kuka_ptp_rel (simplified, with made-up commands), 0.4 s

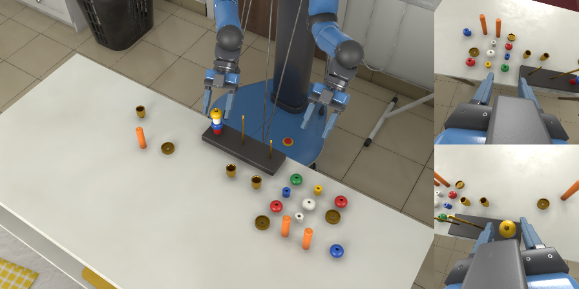R joints -45 20 86 -15 -63 21, 561 184 116, 64 30 -71, 42 -91 0, 58. L joints 46 -4 122 27 -82 -34, 453 459 149, 70 9 -71, 13 -99 0, 54. Torso joints 667. Camera 1276 889 1217, -44 -44 -78, -67 74 -4

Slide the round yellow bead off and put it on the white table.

R: PTP_REL {A1 0.21, A2 0.25, A3 -0.04, A4 0.20, A5 -0.19, A6 -0.30}
R: GRIP(51.2)
